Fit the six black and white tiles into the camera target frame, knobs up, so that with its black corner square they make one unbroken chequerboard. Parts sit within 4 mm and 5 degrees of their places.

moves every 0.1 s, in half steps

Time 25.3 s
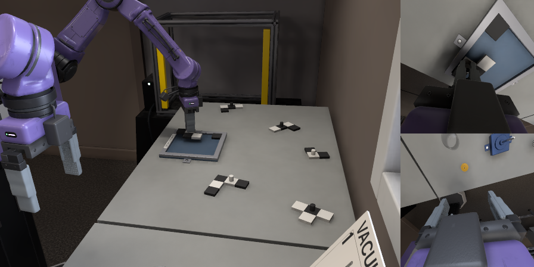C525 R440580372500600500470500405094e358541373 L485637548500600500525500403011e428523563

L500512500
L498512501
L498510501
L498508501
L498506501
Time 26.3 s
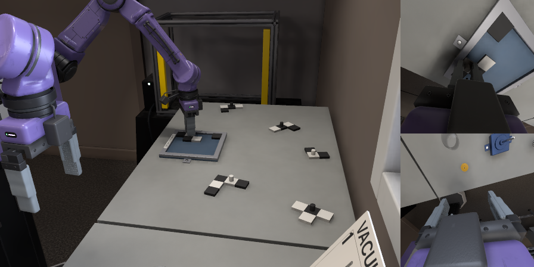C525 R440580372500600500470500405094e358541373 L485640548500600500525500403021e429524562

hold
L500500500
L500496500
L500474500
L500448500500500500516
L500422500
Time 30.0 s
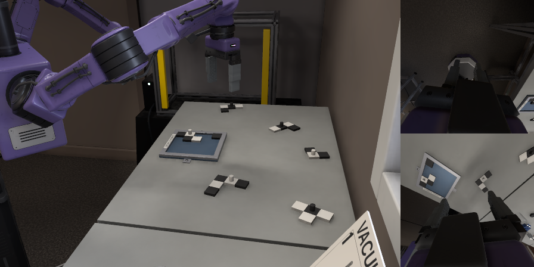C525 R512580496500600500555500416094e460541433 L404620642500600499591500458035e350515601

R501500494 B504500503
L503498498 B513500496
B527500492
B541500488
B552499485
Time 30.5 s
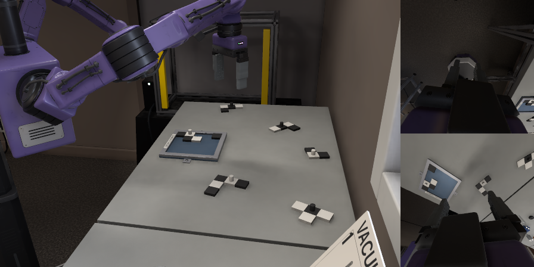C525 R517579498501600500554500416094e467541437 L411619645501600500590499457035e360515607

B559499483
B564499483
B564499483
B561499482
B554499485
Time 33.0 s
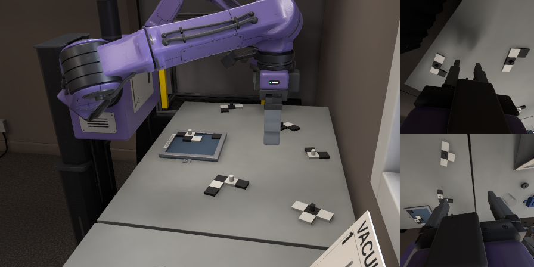C525 R532580416500600500482500402094e450542408 L556620596500600500537500407035e488516605

L499500503 B506499473
R500500504 L498500504 B503500486
R502498506 L497500507
hold
R501498502
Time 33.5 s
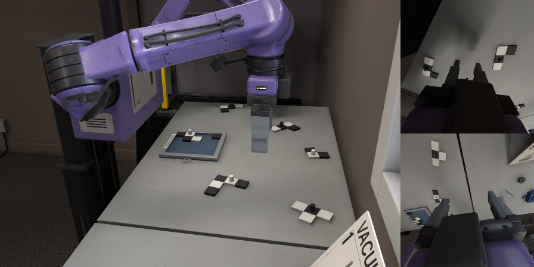C525 R527580411500600500476500403094e445541406 L560620590500600500532500405035e493515601

hold
hold
hold
hold
L501500497
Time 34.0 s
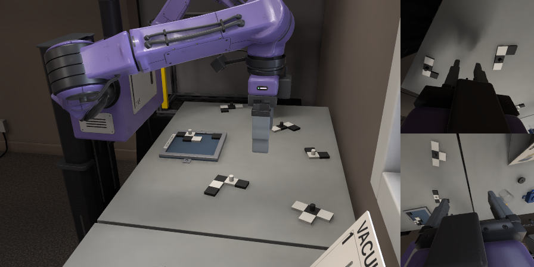C525 R528580411500600500476500403094e445541406 L560620590500600500532500405035e493515601

L507500477500496500500
L514500451500494500500
L523500421500490500500
L529502401500486500500
L532512391500484500500
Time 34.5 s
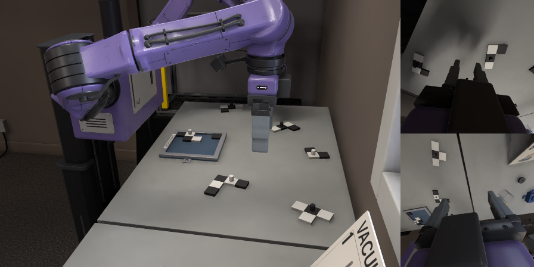C525 R528580411500600500477500403094e445541406 L563620579500600500537500407035e496517594

L531526392500484500500
L525546410500488500500
L519562433499492498500
L511566462
L505560482
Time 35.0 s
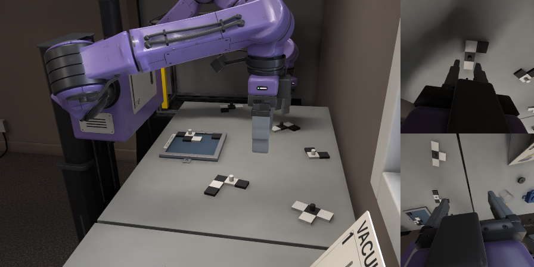C525 R528580411500600500477500403094e445541406 L568628562499600500544501410035e504523581

L501540494499498498500
hold
L500506500
hold
hold
hold
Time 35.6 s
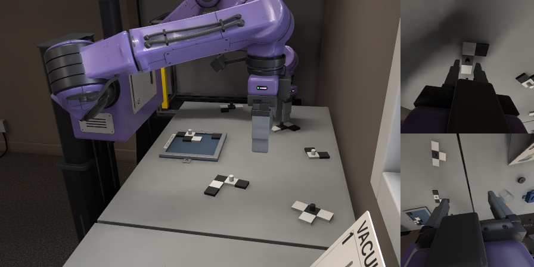C525 R528580411500600500477500403094e445541406 L568634561500600500545500411035e506526580

L500518500
L501534497
L501542497
L502536499
L500522500
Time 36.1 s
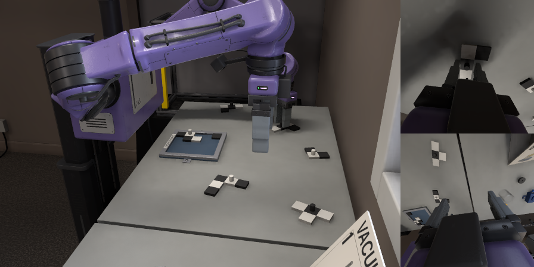C525 R528580411500600500477500403094e445541406 L569641561500600500545500411035e509529579

hold
hold
L498500501500500500464
hold
L500500500
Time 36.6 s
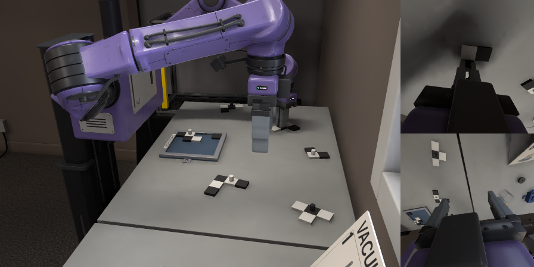C525 R528580411500600500477500403094e445541406 L569641561500600500545500411012e509529579

hold
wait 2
L497472499500502500500
L493446497500508500500
L481428489500520500500
L465432482500534500500
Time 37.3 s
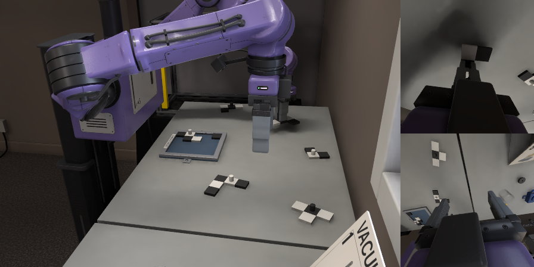C525 R528580411500600500477500403094e445541406 L567633560500600500539500408011e506526580

L455452479501544502500e467464523
L453472475501550502500e475474523
L453488475499550503500e481482519
L452496474498550501500e483484514
L451498475498550501500e483486511
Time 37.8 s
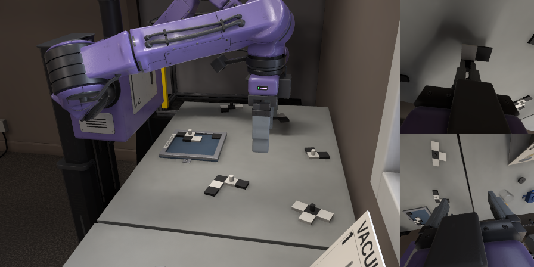C525 R528580411500600500477500403094e445541406 L557628555500600500505500400011e500520584

L451500475500550500500e486486511
L451500475500550500500
L451500475500550500500
L451500475500550500500
L451500475500550500500
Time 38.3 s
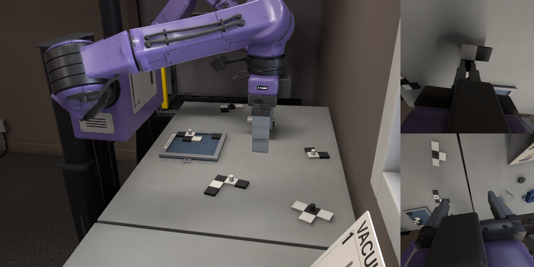C525 R528580411500600500477500403094e445541406 L547628549500600500469500405011e497517586

L451500475501552502500
L451498475500552500500
L452500474500550500500
L452500474500550500500
L452500474500550500500
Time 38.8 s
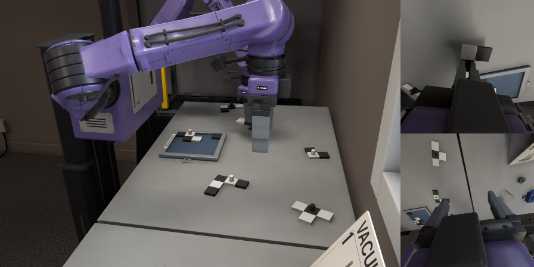C525 R528580411500600500477500403094e445541406 L537629544500600500437500423011e495515587

L451500475501550502500
L451498475498550501500
L451498475498550501500
L452500476498550501500e500502512
L452500476500550500500e503502508
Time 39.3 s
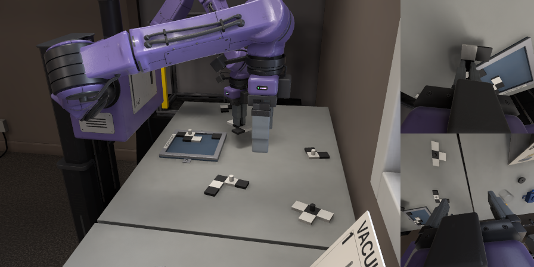C525 R528580411500600500477500403094e445541406 L528628539500600500415500447011e494514588

L451500475500550500500e503502505
L451500475500550500500e501502502
L451500475500550500500e503502501
L451500475500550500500
L452498474500550500500
